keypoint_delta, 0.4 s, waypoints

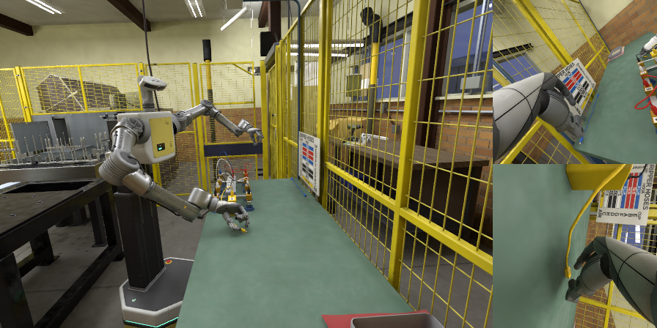R -34 496 969, 56 57 -60, 75 -3 66, 12, tips 16 30 123, 18 71 124, 7 47 81, -11 43 72. L 76 257 1770, 28 88 -39, -51 48 71, 12, tips 16 -31 122, 18 -71 124, 7 -47 80, -11 -43 72. Base. Camera 1369, -1 22 98, 100 4 0

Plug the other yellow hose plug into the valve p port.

R500521500496499497503499503t500500500i500500500m500500500r500500500 L499500500499502504503497498t500500500i500500500m500500500r500501499 B500500500
